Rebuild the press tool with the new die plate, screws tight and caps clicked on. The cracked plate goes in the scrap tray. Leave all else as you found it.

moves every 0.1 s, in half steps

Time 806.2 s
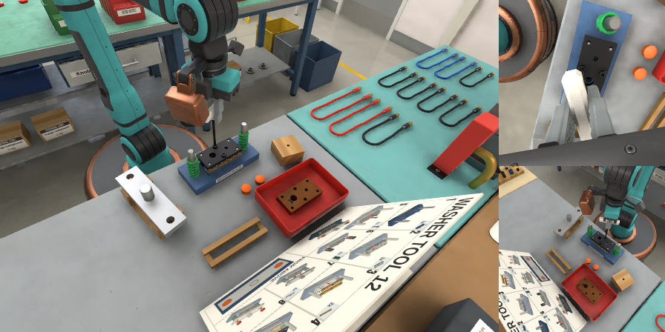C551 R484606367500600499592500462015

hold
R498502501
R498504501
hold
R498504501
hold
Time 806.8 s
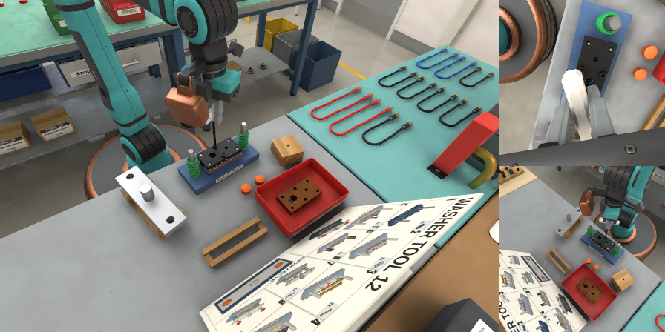C551 R484606366500600499592500462015

R498502501
R498502501
R498502501
R498504501498502501500
R498504501498504501500
R498504501500506500500
R498506501500506500500
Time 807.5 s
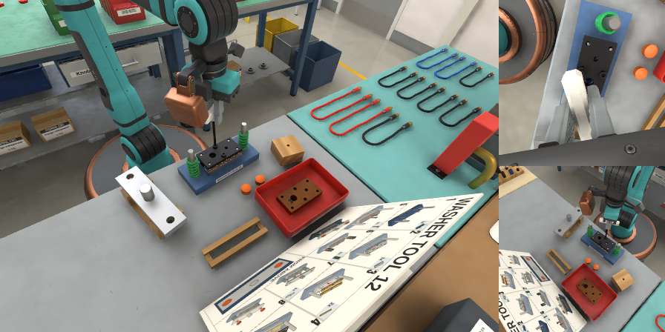C551 R484607367500600499592500460015

R498504501500506500500
R498504501498506501500
R498506501500506500500
R498504501500506500500
R498504501500506500500
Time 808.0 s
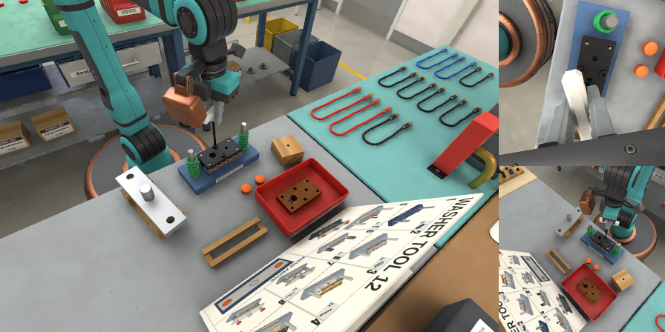C551 R484607366500600499590499456015

R498506501498506501500
R498506501498506501500
R498504501498506501500
hold
hold
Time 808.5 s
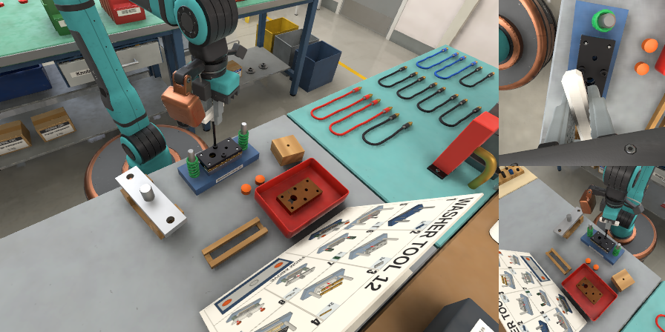C551 R484607367500600499588500453015

hold
R498504501500504500500
R498504501500508500500
R498504501500512500500
R498504501498512501500
R498504501498512501500
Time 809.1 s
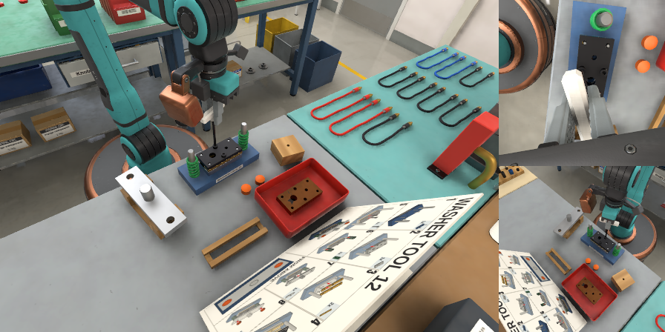C551 R484607366500600499586500449015

R498504501500512500500
R498504501500514500500
R498504501500516500500
R498504501500516500500
R498504501500516500500
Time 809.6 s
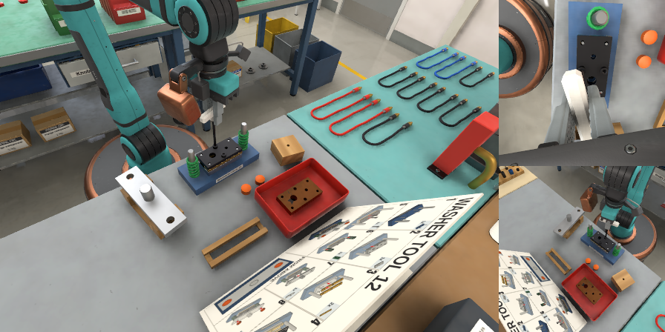C551 R484607367500600499582500443015

R498504501500516500500
R498504501500516500500
R498504501500516500500
R498504501500514500500
R498504501500512500500
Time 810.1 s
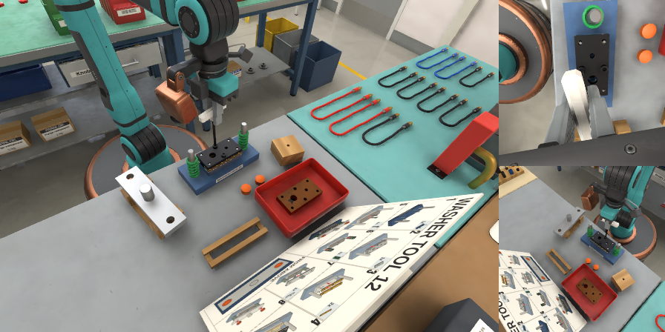C551 R484607367499600499576500436015

hold
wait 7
R498504501499502498500
hold
R498504501500500500500
R498504501500498500500
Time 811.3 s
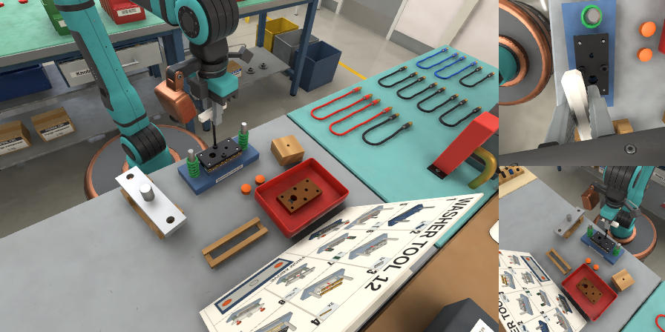C551 R484607367500600499575500434015

R498502501500496500500
hold
R498502501500496500500
R498502501500496500500
R498502501500496500500
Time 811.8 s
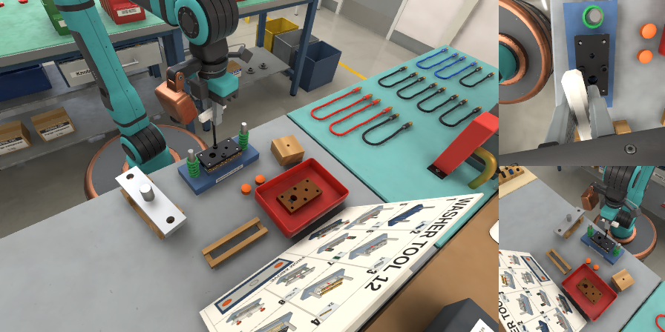C551 R484607366500600499577500436015

R498500501500494500500
hold
R498500501500494500500
hold
R498500501500496500500
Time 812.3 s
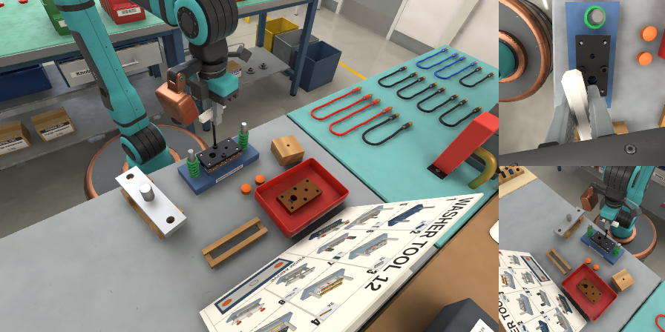C551 R484607366500600500579500439015

R498498501500496500500
R498496501500494500500
R498490501
R498482501
R500478500498496501500
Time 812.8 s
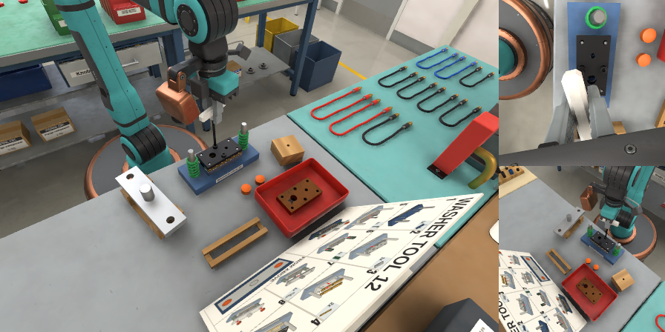C551 R484605366500600500581500441015

R502478499498490501500
R508478498500482500500
R511478496500476500500
R516474496500468500500
R516474496500464500500
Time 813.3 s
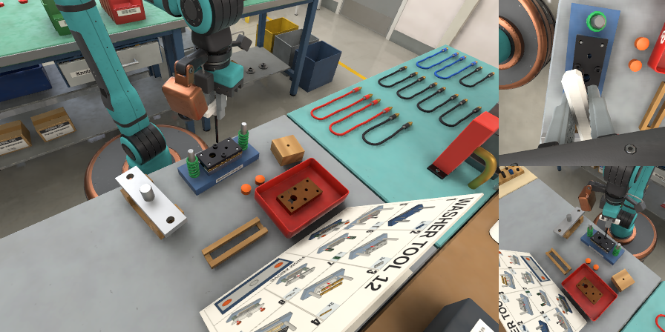C551 R486601365499600499589500454015

R518470495500462500500
R516470496500460500500
R519476496500460500500
R520482498500458500500
R523490501500456500500
